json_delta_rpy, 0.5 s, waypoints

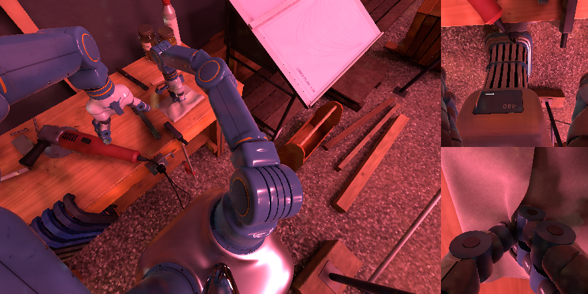R 593 -338 955, -16 1 -99, 99 -6 -16, 0, tips 0 -7 116, 16 8 120, -16 8 120. L 442 -74 1187, 0 0 -100, 0 -100 0, 115, tips 0 72 116, 15 -71 117, -15 -71 117. Camera 26 -46 1621, 33 -33 -88, -71 -71 0

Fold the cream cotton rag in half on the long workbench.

{"right": {"position": {"x": 58.0, "y": 2.6, "z": -5.3}, "rotation": {"roll": -1.1, "pitch": -15.7, "yaw": -6.0}, "thumb": {"thumb_x": 0.0, "thumb_y": 4.3, "thumb_z": -3.2}, "index": {"index_x": -0.9, "index_y": -2.9, "index_z": -1.7}, "middle": {"middle_x": 0.6, "middle_y": -2.9, "middle_z": -1.9}}, "left": {"position": {"x": -0.4, "y": 0.3, "z": 0.0}}}
